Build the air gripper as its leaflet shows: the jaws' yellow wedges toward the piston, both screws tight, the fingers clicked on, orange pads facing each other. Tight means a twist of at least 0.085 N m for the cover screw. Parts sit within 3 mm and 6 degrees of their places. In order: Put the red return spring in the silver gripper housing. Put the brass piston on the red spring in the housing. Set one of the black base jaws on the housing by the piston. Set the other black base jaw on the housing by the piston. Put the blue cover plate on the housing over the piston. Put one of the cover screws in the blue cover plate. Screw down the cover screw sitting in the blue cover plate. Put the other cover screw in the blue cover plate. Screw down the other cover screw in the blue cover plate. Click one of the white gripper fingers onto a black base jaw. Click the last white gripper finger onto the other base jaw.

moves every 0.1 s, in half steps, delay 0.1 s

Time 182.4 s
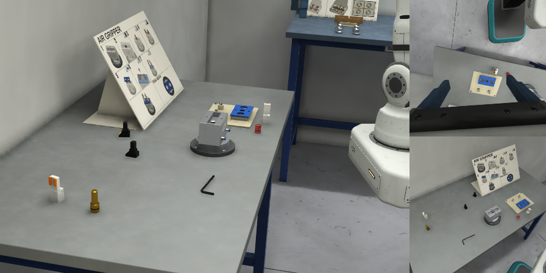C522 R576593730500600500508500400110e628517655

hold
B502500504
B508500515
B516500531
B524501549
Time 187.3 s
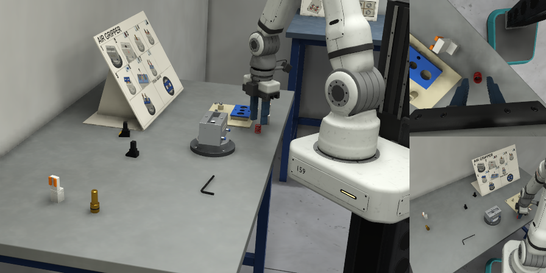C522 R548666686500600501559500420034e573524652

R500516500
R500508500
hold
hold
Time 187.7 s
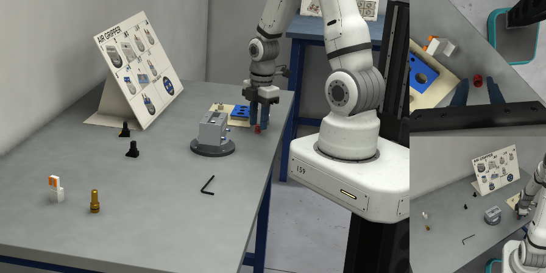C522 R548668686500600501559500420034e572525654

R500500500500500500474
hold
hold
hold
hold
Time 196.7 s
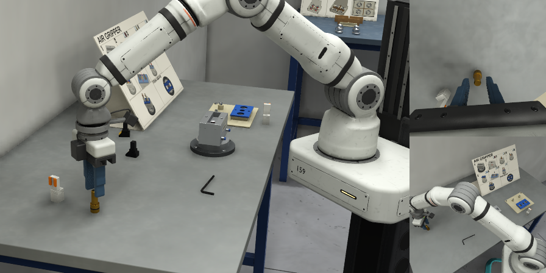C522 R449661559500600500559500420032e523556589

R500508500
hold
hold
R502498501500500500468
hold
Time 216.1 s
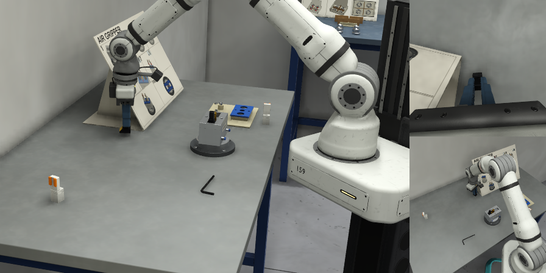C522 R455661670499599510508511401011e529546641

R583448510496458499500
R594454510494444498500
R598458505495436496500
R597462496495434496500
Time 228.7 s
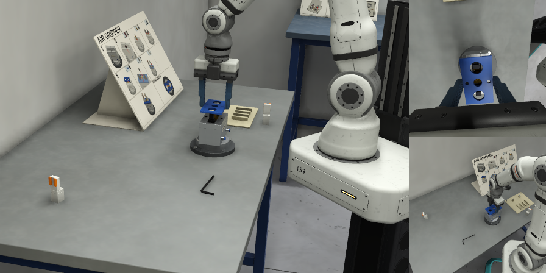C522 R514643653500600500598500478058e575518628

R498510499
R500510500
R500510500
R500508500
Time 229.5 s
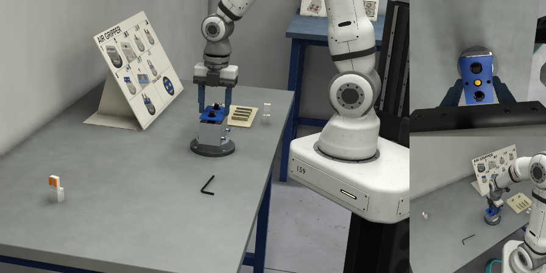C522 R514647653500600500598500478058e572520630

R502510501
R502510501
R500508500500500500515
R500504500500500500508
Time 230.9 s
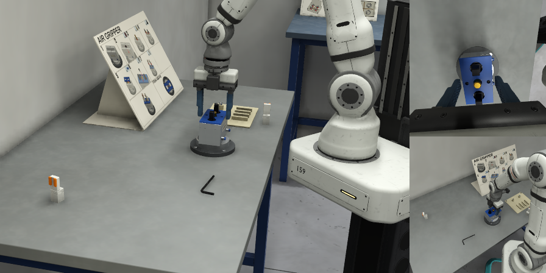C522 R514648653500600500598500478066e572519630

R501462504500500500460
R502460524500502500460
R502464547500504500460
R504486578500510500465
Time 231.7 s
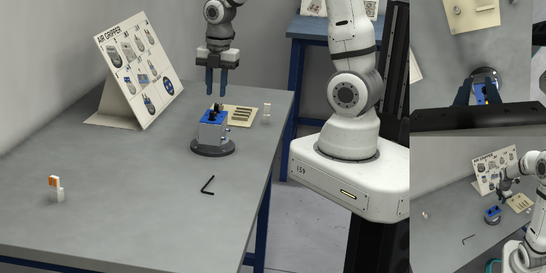C522 R516642678500600499594500465024e571521640

R515530613502528501500
R513526613502528501500
R511524612502528501500
R511524612503526499500
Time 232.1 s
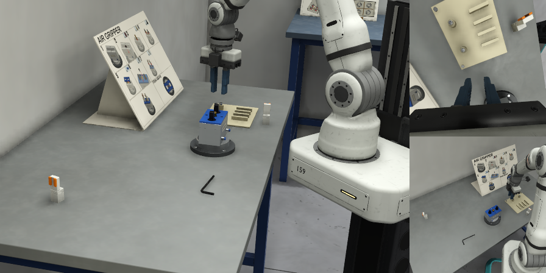C522 R519647702500600500585500447024e566527654

R513522608501522498500
R509522594500518500500
R507524577502514501500
R504526550
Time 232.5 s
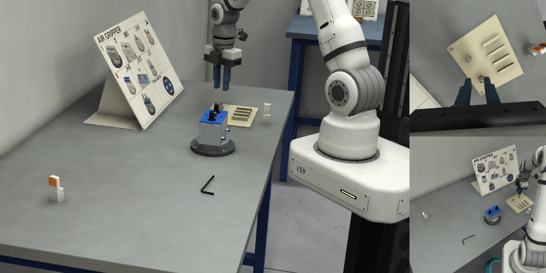C522 R521652724500600499575499434024e563535668

R501526528502504501500
R500518511
R501506503
hold
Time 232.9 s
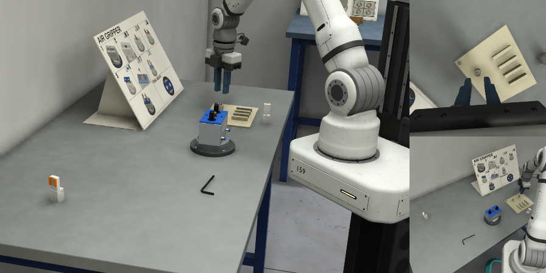C522 R522657730500600500573500432024e562538671

hold
R497514497
R495528496
R495536496
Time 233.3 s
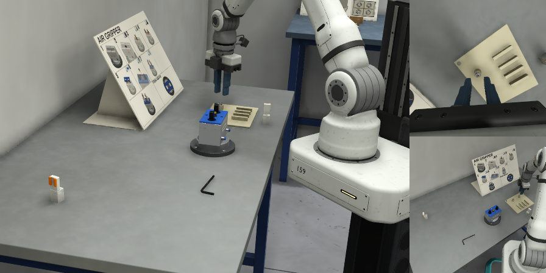C522 R521660729500600500573500432024e561539672

R497534497
R499528497
R498518499
R500510500
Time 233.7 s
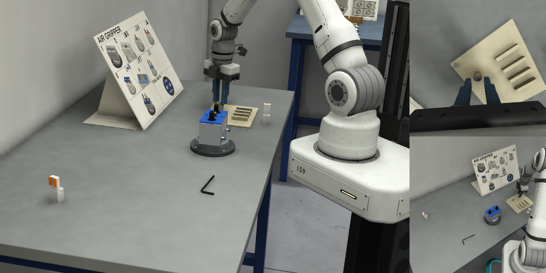C522 R521666729500600500573500432024e559542675

hold
R500500500
R500498500500500500476
hold
hold
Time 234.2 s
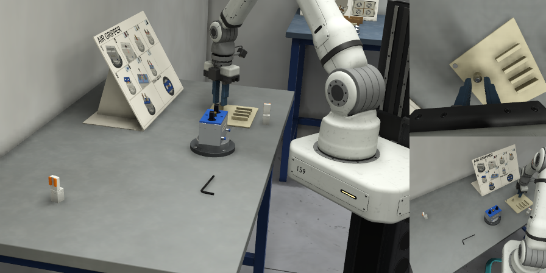C522 R521666729500600500573500432019e559542675

hold
hold
hold
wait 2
R500482500
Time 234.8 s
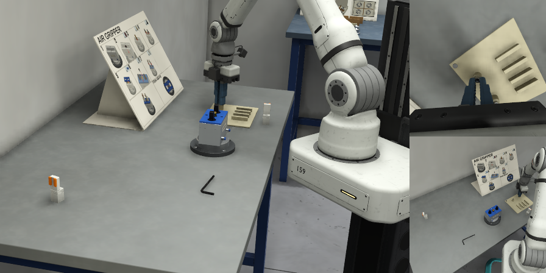C522 R521666729500600500573500432008e559542675

R499464497
R495450479
R487444457
R479448427
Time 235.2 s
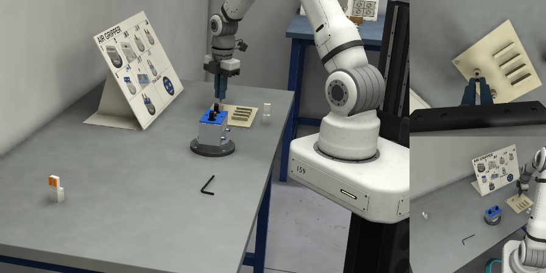C522 R520658726500600500573500432008e561536668

R473458402
R470464388
R468468387498502499500
R463470387
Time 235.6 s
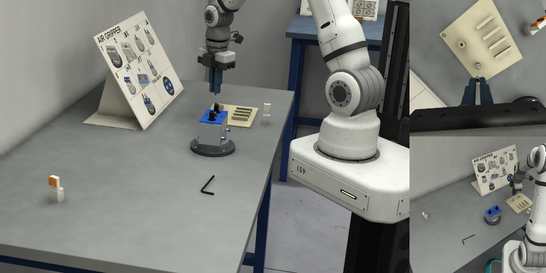C522 R514649705500600501573501432008e563528653

R461470387498502499500
R465468384
R472468382498502499500
R484468382
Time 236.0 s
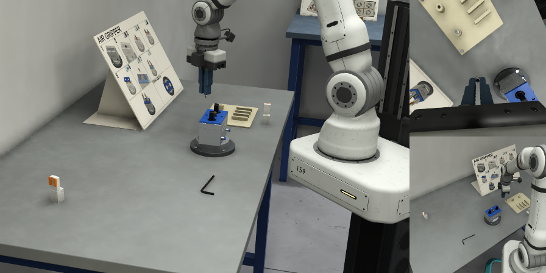C522 R506642680500600501572500431008e566523639

R497470387
R511484402499502502500
R519502422
R514522454498500499500
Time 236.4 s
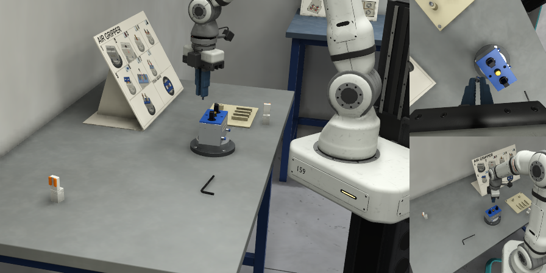C522 R507637657500600501571501430008e573519629

R507534481
R501530498
R500518500
R500508500
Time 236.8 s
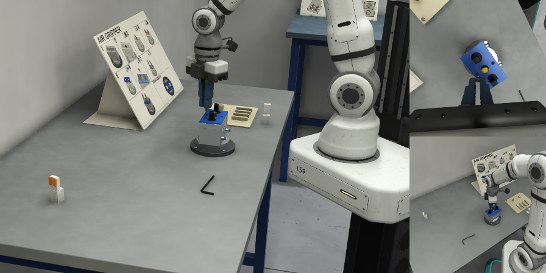C522 R508643653500600500572500430008e570520630

R499504502
hold
hold
hold
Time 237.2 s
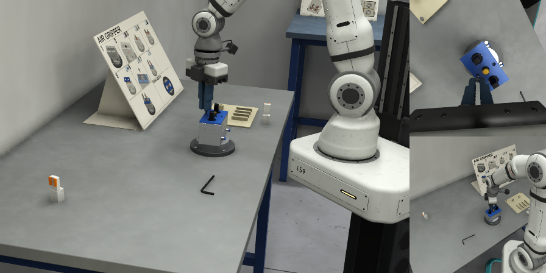C522 R508644653500600500571500430008e570520630

R500500500
R500502500
R502504501
R502508501
R502508501
R500506500
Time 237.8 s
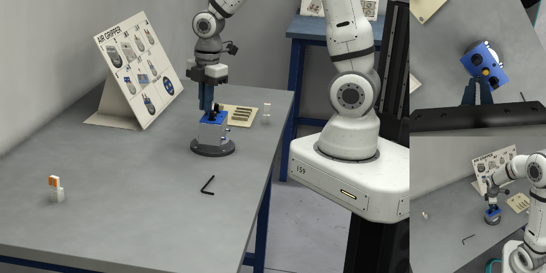C522 R509645653500600500571500430008e569520630

R498506499
R497508501
R499508502
R500500500
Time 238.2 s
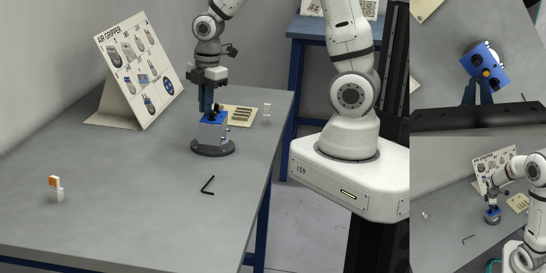C522 R508647653500600500571500430008e568521631

hold
hold
hold
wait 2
R497500501500548500508
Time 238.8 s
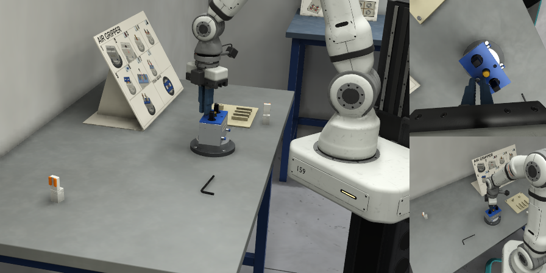C522 R508647653500600500571500430008e568521631

R497502503500596500500
R496502505500612500500
R498502506500612500500
R500500506499612502500
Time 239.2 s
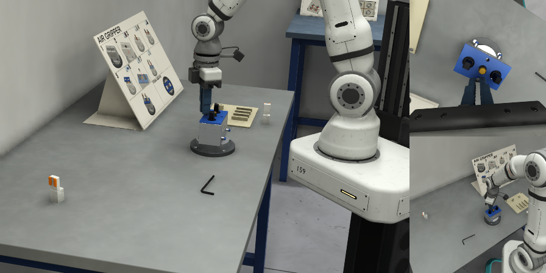C522 R508647654501600500513500401008e567521631

R500500506501612503500
R502500505502614501500
R504500506501614498500
R505500504500612500500
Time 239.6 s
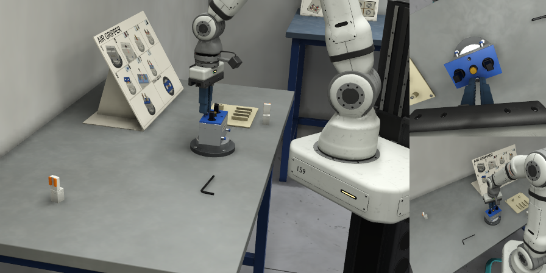C522 R508647655500600500434500425008e568521631

R503500503500596500514
R499500502500516500506
R496500499500430500500
R497500497500390500500
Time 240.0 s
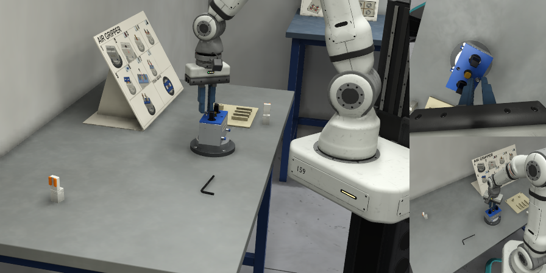C522 R508647656500600500412500453014e568521631

R497502497500382500500
R497504497500380500500
R498506495500380500500
R498504493500382500500
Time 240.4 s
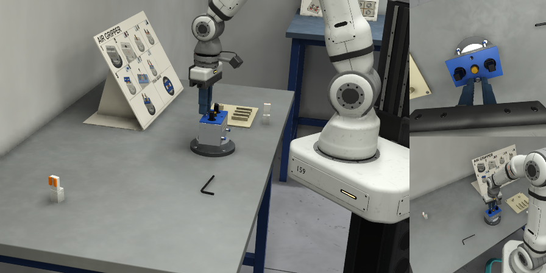C522 R508648655500600500481500402014e567521631

R501504492500382500500
R502502494500382500500
R503500497500398500494
R500498500500480500500
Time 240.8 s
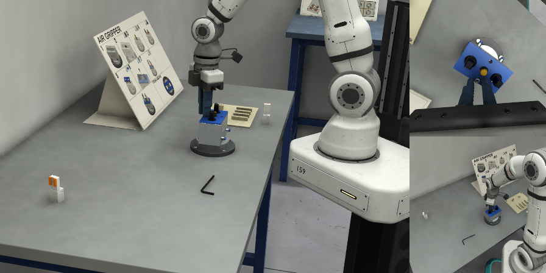C522 R508648653500600500563500422014e567521631

R499500504500568500500
R498500506500610500500
R497500508500620500500
R500500506502620501497
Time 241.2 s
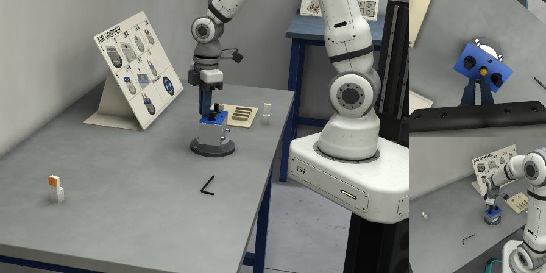C522 R508648654500600500521500402009e566521632

R502500507502618501500
R502500505500618500500
R502500505500620500500
R505500504500620500500
